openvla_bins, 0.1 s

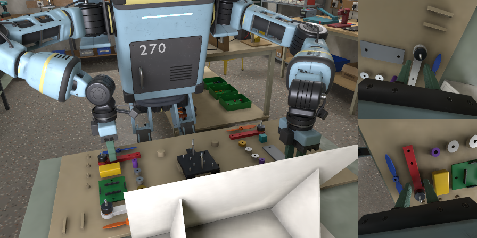R -204 105 883, 4 89 45, 27 42 -86, 31. L 317 124 801, 4 89 45, 27 43 -86, 31. Base. Camera 525, -4 -89 -45

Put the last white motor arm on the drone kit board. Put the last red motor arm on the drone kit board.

126 111 120 127 118 122 139 127 111 123 127 123 126 139 128 128 128
